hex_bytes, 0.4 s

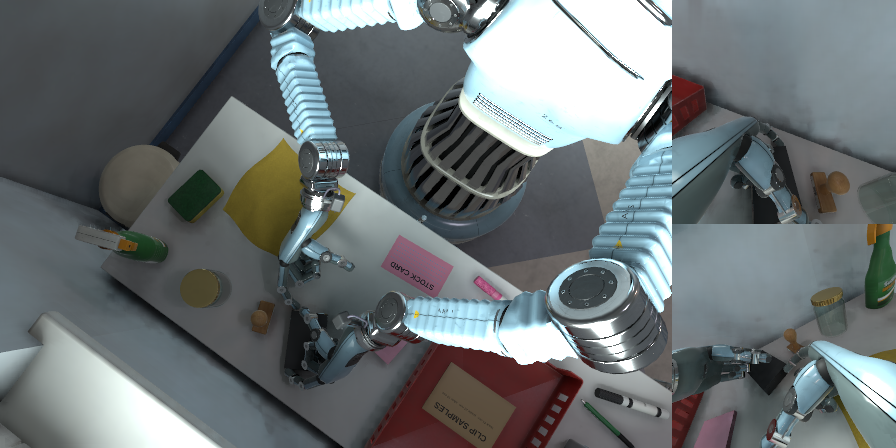R -37 895 17, 62 48 -62, -78 30 -55, 72, tips 16 23 127, 16 155 127, 7 69 82, -9 63 71, -21 60 63. L -77 888 -93, -68 57 47, 26 -41 88, 71, tips 16 -25 127, 16 -156 127, 7 -69 82, -9 -63 72, -21 -60 63. Camera 1672, -1 99 15, 100 1 0

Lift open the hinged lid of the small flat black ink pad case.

7B872382385D75D7035248008008007F07ED80380080080080080080080080080074C7B072F80D7ED94F5D28008008008017DA7EF800800800800800800800800800
